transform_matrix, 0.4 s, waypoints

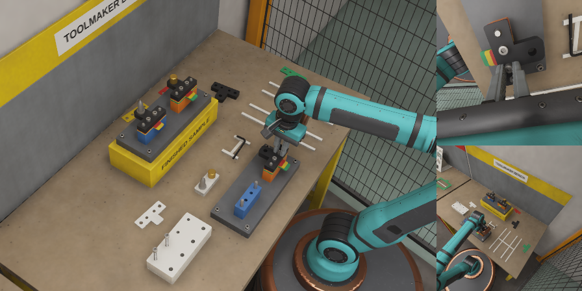R 326 7 106, 0 0 -100, 98 -18 0, 12. Camera 147 1043 1292, 22 -62 -76, -91 -41 7
matrix: 0.178 0.984 0.001 0.326 0.984 -0.178 0.000 0.007 0.000 0.001 -1.000 0.106; gripper: 0.012

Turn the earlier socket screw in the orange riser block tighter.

matrix: 0.630 0.777 0.001 0.326 0.777 -0.630 -0.001 0.007 0.000 0.001 -1.000 0.106; gripper: 0.000
